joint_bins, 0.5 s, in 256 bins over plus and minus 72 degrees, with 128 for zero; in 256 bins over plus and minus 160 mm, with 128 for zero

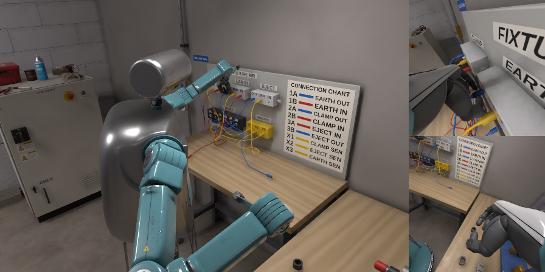R joints -27 59 50 127 103 -80 0, 312 -352 230, -18 39 -91, 91 42 0, 9, tips 18 30 106, 18 65 108, 6 43 74. L joints 68 65 -28 74 25 -106 107, 494 674 315, 43 12 -90, 45 -89 10, 10, tips 16 -29 107, 17 -64 109, 6 -44 65. Torso joints 317. Base. Camera 54 -912 790, 16 90 -41, 98 -20 -6

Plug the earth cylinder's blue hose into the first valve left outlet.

128 128 128 128 128 128 128 26 128 128 128 128 128 128 128 128 128 129 129 129 131 129 124 128 21 128 126 128 128 129 129 128 128 132 128 128 128 128
